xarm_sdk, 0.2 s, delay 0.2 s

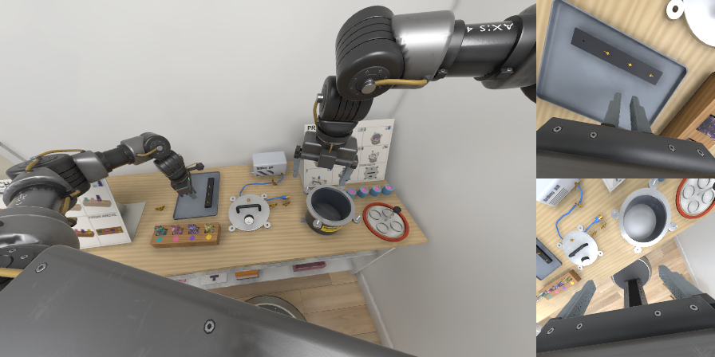R 456 -34 1134, 0 0 -100, 0 -100 0, 110. L 486 453 839, 8 -6 -100, -83 -55 -3, 17. Base. Camera 125 19 1493, 62 16 -77, 25 -97 0
right.set_servo_cartesian([455.7, -33.6, 1134.1, 180.0, 0.0, 0.0])
right.set_gripper_position(850)
left.set_servo_cartesian([486.1, 453.3, 839.4, -178.0, -5.2, -56.5])
left.set_gripper_position(132)
base.move(0.0, 0.0, 0.0)

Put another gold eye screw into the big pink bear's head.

right.set_servo_cartesian([455.8, -33.7, 1134.3, 180.0, -0.1, 0.0])
left.set_servo_cartesian([539.4, 436.1, 850.4, -180.9, -2.7, -13.6])
base.move(-0.1, 0.1, 0.0)
